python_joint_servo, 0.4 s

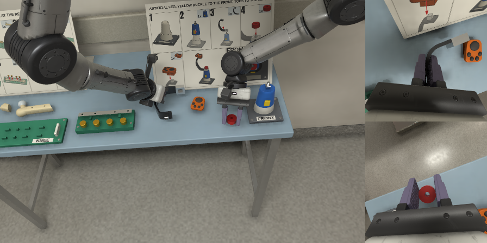R joints 12 6 -91 57 62 -61 -115, 50 13 862, -63 11 -77, 18 98 0, 31. L joints -24 29 -36 77 -31 -9 51, 171 243 862, 51 -26 -82, -43 -90 2, 8. Torso joints 729. Camera -539 96 1637, 61 7 -79, 1 -100 -8
right.servo_j([0.207, 0.100, -1.587, 0.995, 1.081, -1.059, -2.011])
right.gripper.move(0.031)
left.servo_j([-0.414, 0.503, -0.635, 1.343, -0.539, -0.153, 0.885])
left.gripper.move(0.008)
torso.move(0.729)

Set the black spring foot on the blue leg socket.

right.servo_j([0.236, 0.415, -1.550, 1.527, 1.052, -1.100, -1.705])
right.gripper.move(0.000)
left.servo_j([-0.094, 0.666, -1.140, 1.666, 0.196, -0.759, 0.754])
left.gripper.move(0.000)
